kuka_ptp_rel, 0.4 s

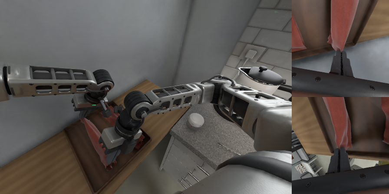R joints 61 33 -81 127 -104 65 -108, 256 33 65, -18 54 -82, 24 -79 -57, 2. L joints 97 7 -117 84 -98 98 -88, 471 116 68, 15 59 -79, -31 79 53, 2. Torso joints 484. Base. Head -22 45. Camera 115 -31 449, 66 -27 -71, -37 -93 0

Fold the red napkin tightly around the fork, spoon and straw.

R: PTP_REL {A1 -0.01, A2 0.06, A3 -0.01, A4 -0.03, A5 0.03, A6 -0.03, A7 -0.09}
R: GRIP(0.0)
L: PTP_REL {A1 -0.10, A2 -0.24, A3 0.01, A4 -0.41, A5 0.00, A6 -0.03, A7 -0.15}
L: GRIP(0.0)
